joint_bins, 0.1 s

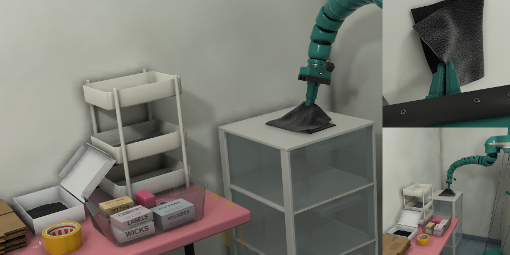R joints 102 31 -20 -7 20 -24 -26, 347 -729 173, 22 22 -95, 66 68 31, 3. Torso joints 824. Camera 213 1314 679, 26 -93 -26, -97 -24 -10

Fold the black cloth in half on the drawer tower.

122 127 131 129 119 129 129 1 128
